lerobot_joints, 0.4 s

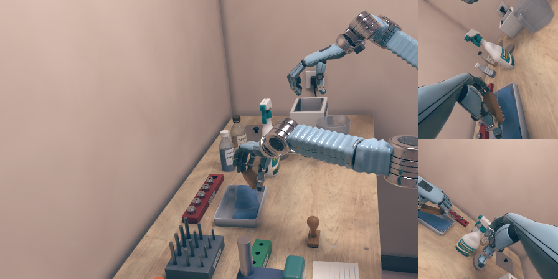R joints 122 61 -67 111 78 -92 77, 537 -42 300, 0 0 -100, 100 0 0, 58, tips 16 52 128, 25 126 127, 7 126 127, -11 127 123, -27 130 106. L joints 86 75 -69 80 116 -45 -49, 682 219 122, 26 17 -95, -54 84 0, 91, tips 16 -35 130, 25 -142 128, 6 -142 128, -11 -137 122, -28 -140 106. Torso joints 310. Camera 382 1293 714, 34 -86 -38, -94 -31 -13
{"right_j1.pos": 121.7, "right_j2.pos": 61.2, "right_j3.pos": -67.1, "right_j4.pos": 111.0, "right_j5.pos": 77.9, "right_j6.pos": -92.0, "right_j7.pos": 76.7, "right_grip.pos": 53, "right_thumb_x.pos": 16.5, "right_thumb_y.pos": 51.7, "right_thumb_z.pos": 128.1, "right_index_x.pos": 24.7, "right_index_y.pos": 125.8, "right_index_z.pos": 127.4, "right_middle_x.pos": 6.6, "right_middle_y.pos": 126.0, "right_middle_z.pos": 127.4, "right_ring_x.pos": -11.2, "right_ring_y.pos": 126.9, "right_ring_z.pos": 122.7, "right_little_x.pos": -27.5, "right_little_y.pos": 129.5, "right_little_z.pos": 106.1, "left_j1.pos": 86.2, "left_j2.pos": 74.8, "left_j3.pos": -68.6, "left_j4.pos": 79.8, "left_j5.pos": 116.2, "left_j6.pos": -45.3, "left_j7.pos": -48.5, "left_grip.pos": 84, "left_thumb_x.pos": 16.5, "left_thumb_y.pos": -34.7, "left_thumb_z.pos": 129.5, "left_index_x.pos": 24.8, "left_index_y.pos": -142.5, "left_index_z.pos": 127.7, "left_middle_x.pos": 6.2, "left_middle_y.pos": -141.9, "left_middle_z.pos": 127.7, "left_ring_x.pos": -11.2, "left_ring_y.pos": -137.0, "left_ring_z.pos": 122.2, "left_little_x.pos": -27.7, "left_little_y.pos": -139.7, "left_little_z.pos": 106.5, "t1.pos": 309.8}

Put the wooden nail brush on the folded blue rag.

{"right_j1.pos": 121.7, "right_j2.pos": 61.2, "right_j3.pos": -67.1, "right_j4.pos": 110.9, "right_j5.pos": 78.0, "right_j6.pos": -92.1, "right_j7.pos": 76.6, "right_grip.pos": 54, "right_thumb_x.pos": 16.6, "right_thumb_y.pos": 51.4, "right_thumb_z.pos": 128.1, "right_index_x.pos": 24.7, "right_index_y.pos": 125.9, "right_index_z.pos": 127.4, "right_middle_x.pos": 6.6, "right_middle_y.pos": 126.1, "right_middle_z.pos": 127.4, "right_ring_x.pos": -11.2, "right_ring_y.pos": 126.8, "right_ring_z.pos": 122.6, "right_little_x.pos": -27.3, "right_little_y.pos": 130.0, "right_little_z.pos": 106.6, "left_j1.pos": 85.1, "left_j2.pos": 61.5, "left_j3.pos": -61.9, "left_j4.pos": 55.0, "left_j5.pos": 125.7, "left_j6.pos": -60.9, "left_j7.pos": -75.4, "left_grip.pos": 70, "left_thumb_x.pos": 16.9, "left_thumb_y.pos": -42.5, "left_thumb_z.pos": 130.5, "left_index_x.pos": 23.8, "left_index_y.pos": -132.5, "left_index_z.pos": 128.7, "left_middle_x.pos": 6.4, "left_middle_y.pos": -136.8, "left_middle_z.pos": 128.2, "left_ring_x.pos": -11.3, "left_ring_y.pos": -137.5, "left_ring_z.pos": 122.3, "left_little_x.pos": -27.7, "left_little_y.pos": -139.7, "left_little_z.pos": 106.4, "t1.pos": 309.9}
